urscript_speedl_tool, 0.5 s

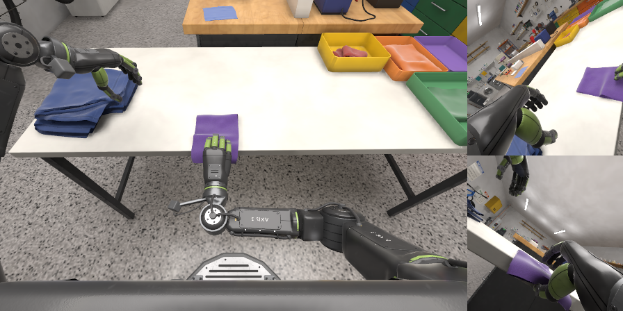R -62 496 367, 0 53 85, 0 -85 53, 48, tips 15 16 124, 21 78 125, 4 79 125, -12 76 121, -28 78 109. L -289 339 458, 12 98 17, -58 21 -79, 54, tips 15 -12 124, 21 -81 125, 4 -81 125, -13 -81 122, -27 -84 109. Base. Head 0 55. Camera 507, 0 82 57, 100 0 0

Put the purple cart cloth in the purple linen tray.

speedl(in_tool([-0.001, 0.003, -0.010, 0.00, 0.00, 0.00]), a=5) # right
rq_move(169) # right
set_thumb([0.000, 0.011, 0.000]) # right
set_index([0.000, -0.015, 0.001]) # right
set_middle([0.001, -0.018, 0.000]) # right
set_ring([0.000, -0.007, 0.000]) # right
set_little([0.000, -0.008, 0.000]) # right
speedl(in_tool([0.000, 0.000, 0.000, 0.00, 0.00, 0.00]), a=5) # left
rq_move(113) # left
set_thumb([0.000, 0.000, 0.000]) # left
set_index([0.000, 0.000, 0.000]) # left
set_middle([0.000, 0.000, 0.000]) # left
set_ring([0.000, 0.000, 0.000]) # left
set_little([0.000, 0.000, 0.000]) # left
set_base([0.000, 0.000, 0.000])
set_head([0.00, 0.00])
